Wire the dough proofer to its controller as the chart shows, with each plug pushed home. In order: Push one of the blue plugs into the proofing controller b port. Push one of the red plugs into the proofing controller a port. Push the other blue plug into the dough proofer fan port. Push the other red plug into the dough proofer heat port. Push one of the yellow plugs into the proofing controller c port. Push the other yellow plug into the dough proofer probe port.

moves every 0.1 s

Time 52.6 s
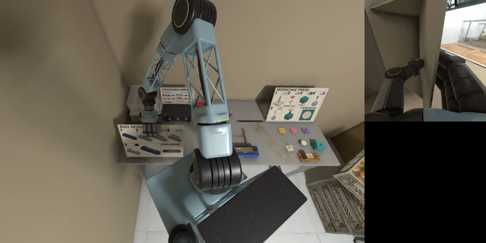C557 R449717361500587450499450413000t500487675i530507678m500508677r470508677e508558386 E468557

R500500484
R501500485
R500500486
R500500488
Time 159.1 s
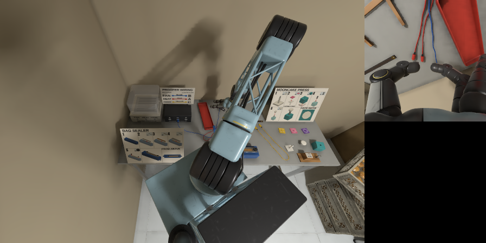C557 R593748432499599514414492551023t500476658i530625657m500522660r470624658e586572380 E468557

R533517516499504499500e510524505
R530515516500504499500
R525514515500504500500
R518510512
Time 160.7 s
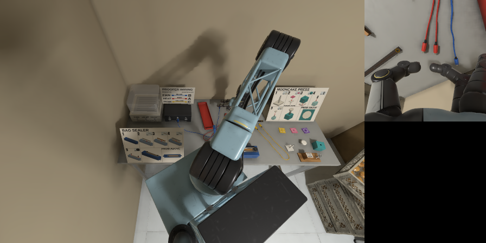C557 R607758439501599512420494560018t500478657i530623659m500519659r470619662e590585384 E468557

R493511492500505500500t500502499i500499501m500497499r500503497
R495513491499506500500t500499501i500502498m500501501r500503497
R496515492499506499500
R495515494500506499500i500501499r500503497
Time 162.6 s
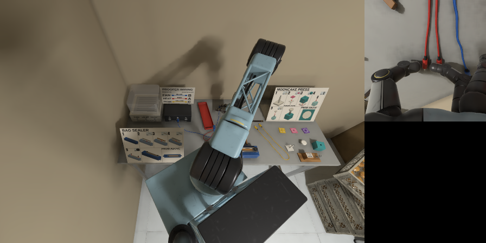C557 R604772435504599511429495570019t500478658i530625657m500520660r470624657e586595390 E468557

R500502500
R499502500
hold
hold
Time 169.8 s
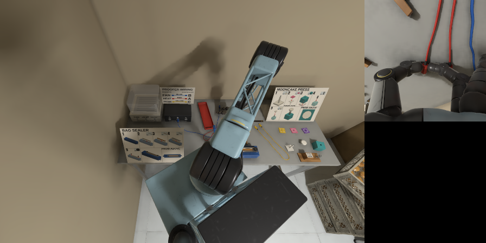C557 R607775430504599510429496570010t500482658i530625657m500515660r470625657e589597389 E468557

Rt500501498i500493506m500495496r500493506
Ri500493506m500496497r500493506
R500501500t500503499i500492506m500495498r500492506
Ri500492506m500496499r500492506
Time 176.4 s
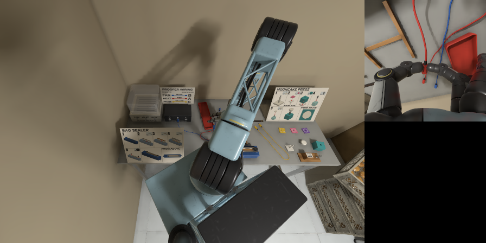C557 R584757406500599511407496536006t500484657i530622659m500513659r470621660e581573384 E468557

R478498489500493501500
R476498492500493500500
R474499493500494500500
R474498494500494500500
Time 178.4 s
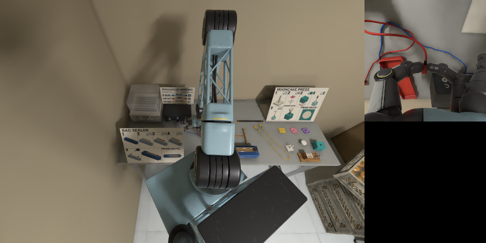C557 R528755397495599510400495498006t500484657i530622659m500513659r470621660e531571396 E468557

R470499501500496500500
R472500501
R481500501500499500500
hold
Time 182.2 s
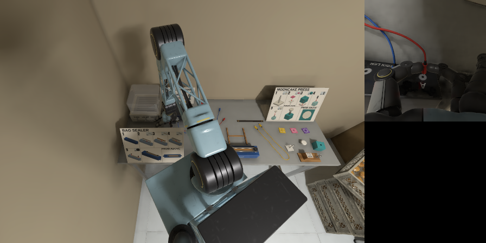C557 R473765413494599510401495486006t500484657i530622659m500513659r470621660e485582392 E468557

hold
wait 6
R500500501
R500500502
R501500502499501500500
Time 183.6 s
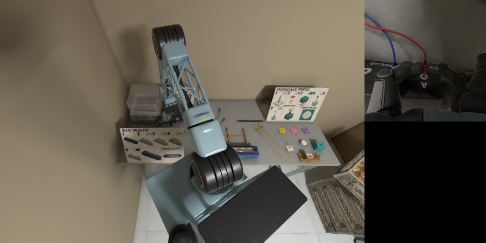C557 R473766415494599509401495487005t500484657i530622659m500513659r470621660e486583393 E468557

R499500502500501500500
hold
hold
hold
hold
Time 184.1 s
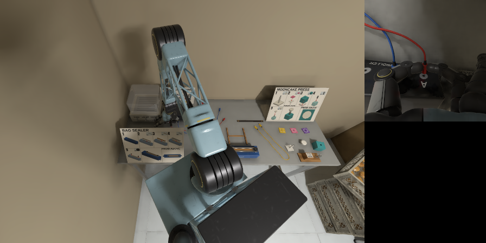C557 R473766415494599509401495488005t500484657i530622659m500513659r470621660e486583393 E468557

hold
hold
hold
hold
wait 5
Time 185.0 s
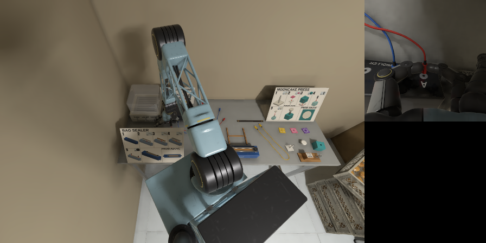C557 R473766415494599509401495488005t500484657i530622659m500513659r470621660e486583393 E468557

hold
hold
hold
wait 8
R501499501
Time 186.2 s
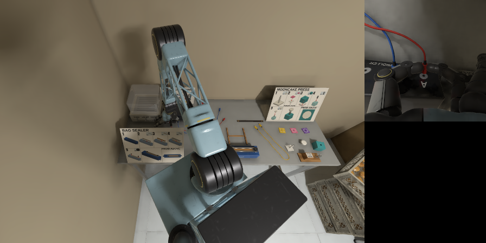C557 R473766415494599509401495488005t500484657i530622659m500513659r470621660e486583393 E468557

hold
R501499502
hold
R500499501
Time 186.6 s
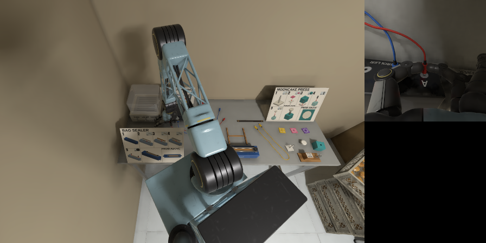C557 R473766416494599509401495488005t500484657i530622659m500513659r470621660e486583393 E468557

R500500501
R500500502
hold
R500500502
R500500502
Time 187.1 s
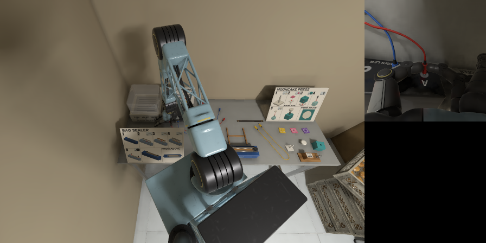C557 R473766416494599509401495488005t500484657i530622659m500513659r470621660e486583393 E468557

R500500503
R500499503
R500499503
R499499503
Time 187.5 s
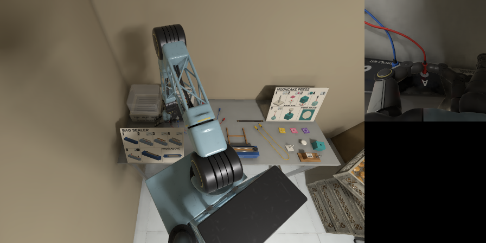C557 R473765417494599509401495488005t500484657i530622659m500513659r470621660e487583393 E468557

R499500504
R500500500
hold
hold
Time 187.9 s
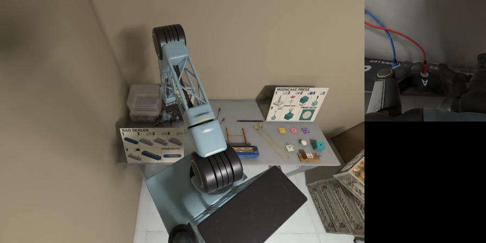C557 R473765416494599509401495488005t500484657i530622659m500513659r470621660e486583393 E468557

hold
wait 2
Rt500505497i500502499m500492495r500503497
Rt500501499i500501500m500498499r500501500
Rt500499500i500499501m500501500
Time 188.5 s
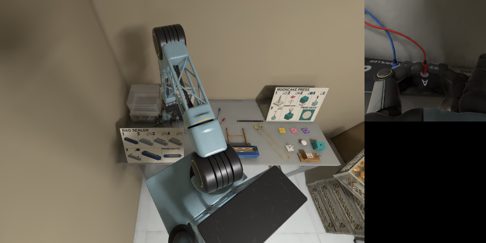C557 R473765416494599509401495488006t500483657i530624658m500513659r470623659e486583393 E468557

Rr500498502
Rt500499500m500501500
Rt500498500m500501500
Rt500497500m500503500
Rt500497500
hold
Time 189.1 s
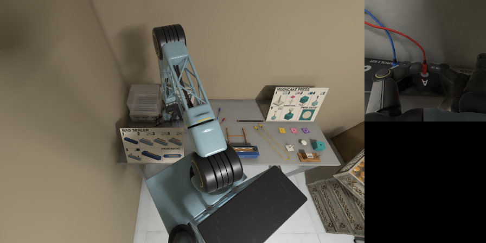C557 R473765416494599509401495488013t500480657i530622659m500517660r470621660e486583393 E468557

Rt500499500
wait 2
Ri500501499r500501499
R500500499
R500500498
R500500497r500502498
R500500496i500501499r500504496
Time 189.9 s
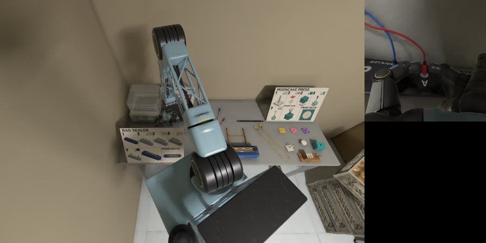C557 R473766416494599509401495488014t500479657i530623659m500517660r470620661e486583393 E468557

R500501496i500502499m500501500r500505496
R500502495t500500501
R500502495501499499500i500501499r500505496
R499502496502499498500r500502498
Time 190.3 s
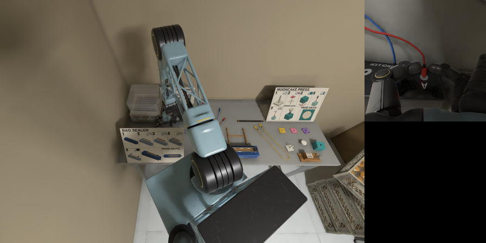C557 R473766414495599509401496488015t500479658i530624657m500518660r470624658e485583393 E468557

R498502497502499498500
R499502497r500501499
R501502498501500499500r500503497
R501501499
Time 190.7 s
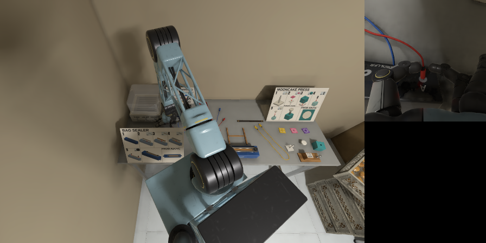C557 R473767413496599511401498487015t500479658i530624657m500518660r470623659e480584391 E468557

R499501499
hold
hold
hold
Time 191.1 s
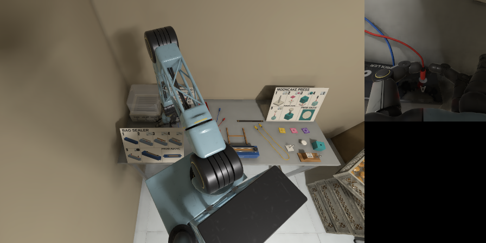C557 R473767413497599511401498487015t500479658i530624657m500518660r470623659e479584391 E468557

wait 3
Rt500503500m500498501r500502498
Rt500505500m500496501
Rt500505500m500495500
Rt500499500m500494500
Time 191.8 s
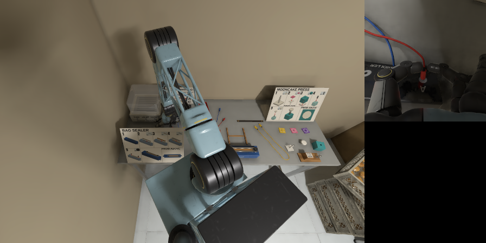C557 R473767413497599511401498487007t500483658i530624657m500514660r470622660e479584391 E468557

Rt500498500m500495500
Rm500495500
Rt500501499m500498499
Rt500506497i500497503m500493496r500501499
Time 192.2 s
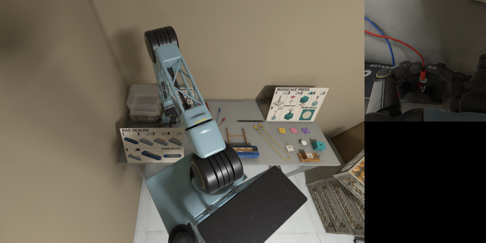C557 R473767413497599511401498487004t500482658i530624657m500509660r470621660e479584391 E468557

Rt500511494i500493506m500486491r500498502
Rt500515492i500493506m500481487r500494505
Ri500492506m500481488r500492506
Ri500492506r500492506
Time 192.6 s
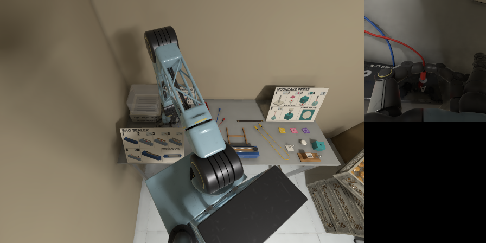C557 R473767413497599511401498487000t500485657i530616664m500508659r470614666e479584391 E468557

Ri500492506r500494505
Ri500492505r500493504
Rt500513493i500492505r500496503
Ri500492505
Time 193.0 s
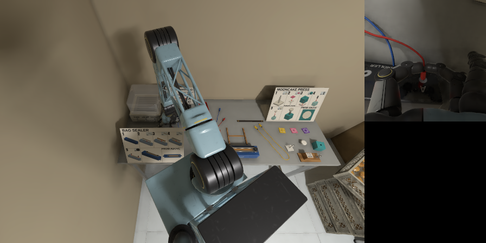C557 R473767413497599511401498487000t500485657i530606671m500508659r470605672e479584391 E468557

Ri500492505
hold
hold
R499499500
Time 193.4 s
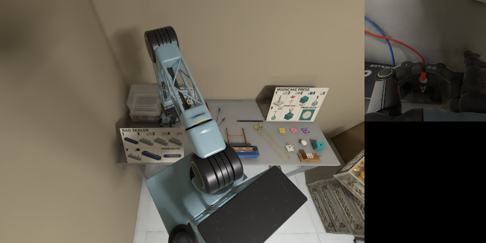C557 R473767413497599512401498487000t500485657i530599675m500508659r470608671e479584391 E468557

hold
R499498501
R499499502
R498499502
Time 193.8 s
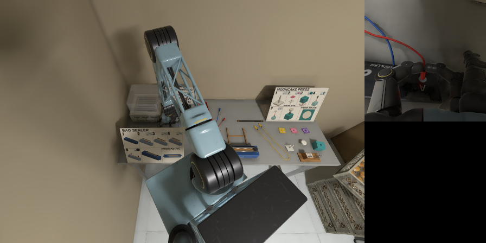C557 R473767413497599511401498487000t500485657i530599675m500508659r470608671e479583391 E468557

R498499502
hold
R499498503
hold
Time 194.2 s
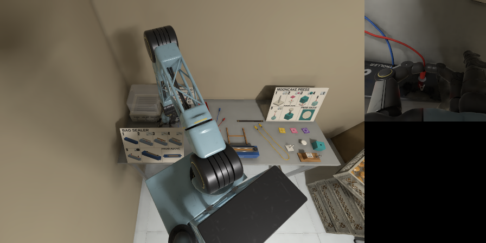C557 R472766413497599511401498487000t500485657i530599675m500508659r470608671e479583390 E468557

R499499504
R499500505
hold
R499500505
R499500506
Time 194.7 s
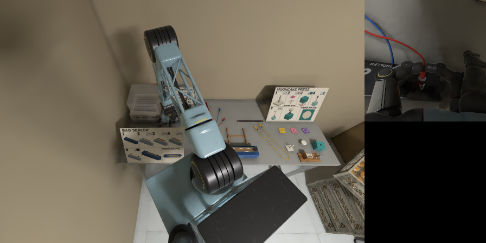C557 R472766414497599511401498487000t500485657i530599675m500508659r470608671e479583391 E468557

R499500507
hold
R499500507
R499500507
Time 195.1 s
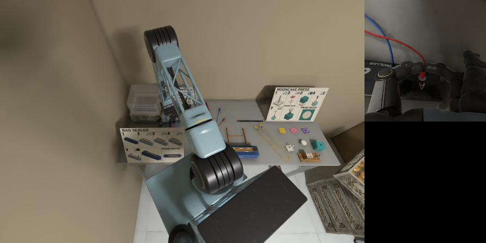C557 R472766414497599511401498487000t500485657i530599675m500508659r470608671e479583391 E468557

hold
hold
R500499505
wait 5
R499499504
R500499503
R500499502
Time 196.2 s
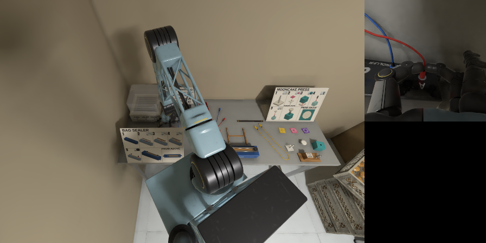C557 R472766414497599512401498487000t500485657i530599675m500508659r470608671e479583391 E468557

hold
R500500501
R500500500
R500499499
R499499499
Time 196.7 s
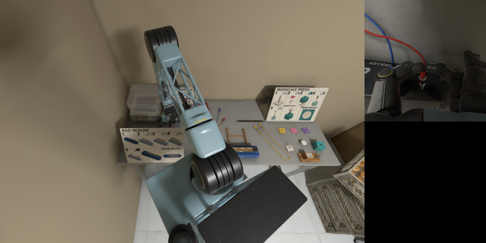C557 R472767414497599512401498487000t500485657i530599675m500508659r470608671e479583390 E468557

hold
hold
R500500499
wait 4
Rt500511494i500502498m500482489r500502499
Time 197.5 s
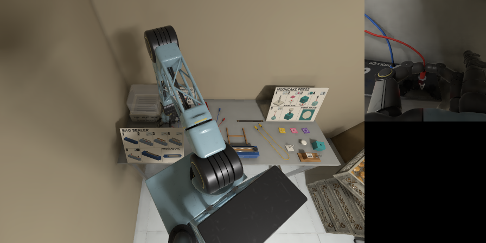C557 R472767414497599511401498487000t500485657i530599675m500508659r470608671e479583390 E468557

R500499500t500505497i500512493m500493495r500505496
Rt500497500i500520487m500506500r500514489
Rt500494501i500520486m500510501
Rt500494501i500514488m500511501
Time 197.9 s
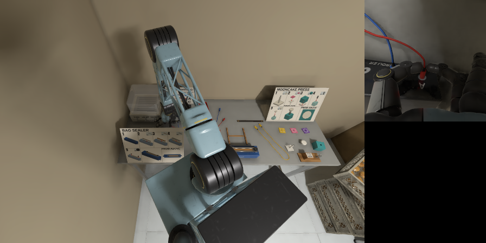C557 R472766414497599511401498487010t500482658i530619662m500515660r470616664e479583391 E468557

R500499500i500508493m500507501
R500494499t500498500m500502500r500505496
R500487497r500505496
R500480496r500505496
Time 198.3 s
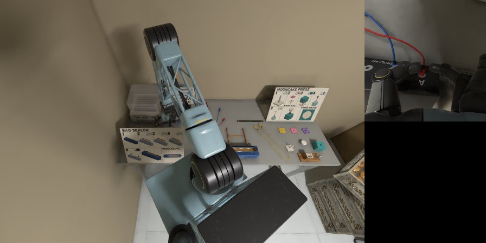C557 R472763413497599512401498487017t500479658i530625657m500519660r470621660e479581389 E468557

R501478494r500504496
R500485497
R500494498t500501500
hold
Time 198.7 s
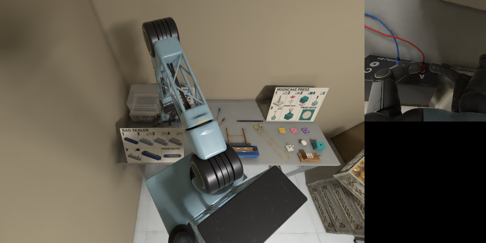C557 R472758412497599512401498487017t500479658i530625657m500519660r470624657e480575387 E468557

hold
hold
R508490496500502501500t500498500m500502500
R517480493501504502500
